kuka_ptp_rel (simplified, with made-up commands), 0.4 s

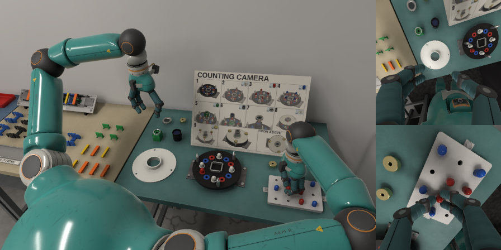R joints 113 83 -82 100 -81 83 -9, 530 -313 33, 1 -1 -100, -64 -77 0, 6, tips 0 -12 145, 12 11 146, -12 10 146. L joints 153 71 -86 107 -53 99 -20, 416 141 261, 0 0 -100, 0 -100 0, 52, tips 0 35 146, 12 -34 147, -12 -34 147. Torso joints 359. Base. Camera -59 -406 789, 59 48 -65, 57 -82 -9

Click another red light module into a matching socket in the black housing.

R: GRIP(0.0)
L: GRIP(51.9)
